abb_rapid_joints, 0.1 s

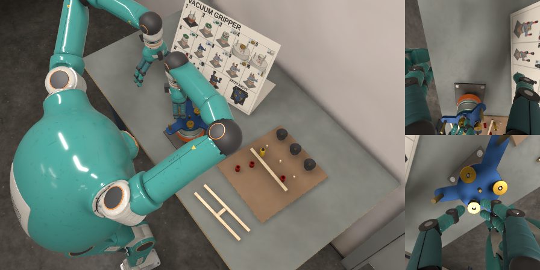R joints 136 40 -85 105 -63 82 32, 380 36 158, 0 0 -100, -52 -86 0, 27, tips 0 -22 145, 12 22 147, -12 21 146. L joints 125 85 -80 125 -65 91 73, 385 218 163, -1 0 -100, 100 9 -1, 126, tips 0 84 140, 12 -83 141, -12 -83 141. Torso joints 418. Base. Camera 63 -672 1284, 25 44 -86, 87 -50 0
T_ROB_R: MoveAbsJ [136.4,40.3,-85.0,104.8,-63.5,81.9,32.1], vmax, fine, tool0;
T_ROB_R: g_MoveTo 26.8;
T_ROB_R: Set_thumb [0.0,-22.5,145.1];
T_ROB_R: Set_index [11.5,21.6,146.7];
T_ROB_R: Set_middle [-11.5,21.2,146.5];
T_ROB_L: MoveAbsJ [124.6,85.0,-79.8,125.3,-65.4,90.8,72.5], vmax, fine, tool0;
T_ROB_L: g_MoveTo 126.1;
T_ROB_L: Set_thumb [0.0,83.8,140.4];
T_ROB_L: Set_index [11.5,-82.9,141.3];
T_ROB_L: Set_middle [-11.5,-82.9,141.2];
Set_torso [418.1];
Set_base [0.0,0.0,0.0];

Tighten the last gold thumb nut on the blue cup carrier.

T_ROB_R: MoveAbsJ [133.8,39.9,-81.5,104.9,-65.4,84.6,7.3], vmax, fine, tool0;
T_ROB_R: g_MoveTo 26.5;
T_ROB_R: Set_thumb [0.0,-21.9,145.2];
T_ROB_R: Set_index [11.5,21.4,146.7];
T_ROB_R: Set_middle [-11.5,21.3,146.4];
T_ROB_L: MoveAbsJ [124.7,85.0,-79.7,125.3,-65.3,90.9,72.5], vmax, fine, tool0;
T_ROB_L: Set_thumb [0.0,84.3,140.6];
T_ROB_L: Set_index [11.5,-82.3,141.5];
T_ROB_L: Set_middle [-11.5,-82.6,141.6];
Set_base [0.0,0.1,0.0];
